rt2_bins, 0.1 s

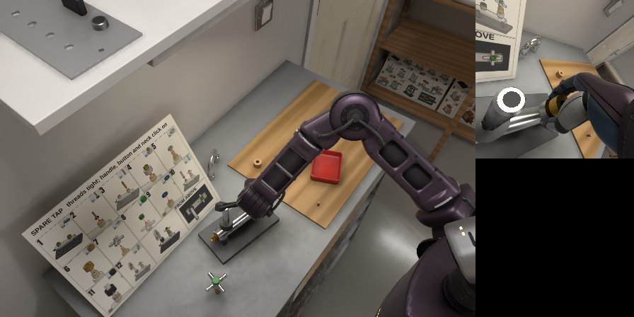R 502 -56 89, 0 0 -100, 56 -83 0, 31, tips 14 17 104, 20 60 105, 5 61 105, -8 34 54, -18 33 49. Base. Camera 193 365 965, 39 -47 -79, -78 -63 -1

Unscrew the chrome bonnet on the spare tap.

0 128 128 128 128 128 171 208 128 130 127 128 126 128 128 126 128 128 128 128 128 128 127 128 128 128
